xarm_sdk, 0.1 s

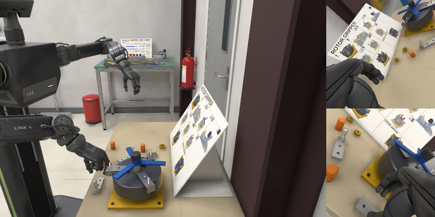R 480 -198 55, 0 0 -100, 96 27 0, 34, tips 12 16 104, 20 63 105, 5 63 105, -8 34 55, -18 33 50. L 443 219 213, 0 0 -100, -90 43 0, 55, tips 13 -5 104, 20 -73 106, 6 -73 105, -8 -34 56, -18 -33 50. Base. Camera 863 -754 542, -24 90 -38, 97 25 -1
right.set_servo_cartesian([479.9, -198.1, 55.0, -179.9, 0.1, 105.4])
right.set_gripper_position(363)
right.move_thumb(12.4, 16.1, 104.2)
right.move_index(19.6, 62.9, 105.1)
right.move_middle(5.3, 63.2, 105.5)
right.move_ring(-8.4, 33.7, 55.3)
right.move_little(-17.9, 33.0, 50.2)
left.set_servo_cartesian([443.5, 219.3, 212.9, -179.8, 0.0, -115.2])
left.set_gripper_position(581)
left.move_thumb(12.7, -5.5, 104.4)
left.move_index(19.7, -73.2, 105.7)
left.move_middle(5.5, -73.3, 105.0)
left.move_ring(-8.1, -33.8, 55.6)
left.move_little(-17.6, -33.2, 50.0)
base.move(0.0, 0.0, 0.0)

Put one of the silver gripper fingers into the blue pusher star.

right.set_servo_cartesian([480.7, -196.1, 29.3, -180.0, 0.1, 105.4])
right.set_gripper_position(366)
right.move_thumb(12.4, 15.9, 104.5)
right.move_index(19.6, 62.6, 105.1)
right.move_middle(5.3, 63.2, 105.2)
right.move_ring(-8.6, 33.7, 55.6)
right.move_little(-17.6, 33.0, 50.3)
left.set_servo_cartesian([443.5, 219.2, 212.9, -179.8, 0.0, -115.2])
left.set_gripper_position(585)
left.move_thumb(13.0, -5.4, 104.3)
left.move_index(19.8, -73.6, 105.8)
left.move_middle(4.7, -72.8, 105.0)
left.move_little(-17.9, -33.2, 49.5)
